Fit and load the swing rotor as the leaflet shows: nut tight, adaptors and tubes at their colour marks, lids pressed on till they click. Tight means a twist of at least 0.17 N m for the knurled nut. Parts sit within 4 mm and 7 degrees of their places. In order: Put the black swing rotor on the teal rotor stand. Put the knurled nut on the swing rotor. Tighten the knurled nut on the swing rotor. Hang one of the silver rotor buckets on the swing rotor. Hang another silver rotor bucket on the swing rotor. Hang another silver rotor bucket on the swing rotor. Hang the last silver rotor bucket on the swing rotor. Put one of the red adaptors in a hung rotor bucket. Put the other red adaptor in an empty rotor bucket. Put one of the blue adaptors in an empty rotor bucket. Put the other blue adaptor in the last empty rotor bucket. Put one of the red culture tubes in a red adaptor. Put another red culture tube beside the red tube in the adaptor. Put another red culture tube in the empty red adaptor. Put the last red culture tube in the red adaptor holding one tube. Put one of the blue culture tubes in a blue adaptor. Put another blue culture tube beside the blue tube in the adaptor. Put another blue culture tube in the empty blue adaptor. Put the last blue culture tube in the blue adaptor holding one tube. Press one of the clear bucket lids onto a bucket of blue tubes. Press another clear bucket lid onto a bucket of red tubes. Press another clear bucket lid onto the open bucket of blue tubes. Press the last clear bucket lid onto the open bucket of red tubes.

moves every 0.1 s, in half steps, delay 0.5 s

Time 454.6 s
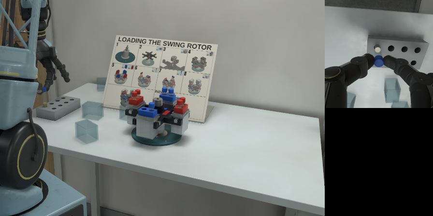C520 R398599557501600505534495594013t500481676i530604672m500517677r470604672e431472459

R509434495
R522430488
R542438478499502499500
R558448469499504499500
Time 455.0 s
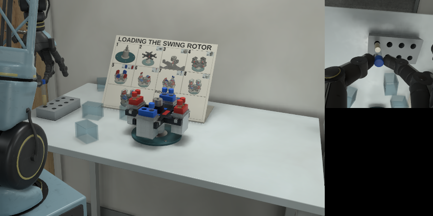C520 R397589557501600505534494594013t500481676i530598675m500517677r470598676e430470455

R567456461500504500500
R570462458499504501500
R574466460497504500500
R577468463499506499500
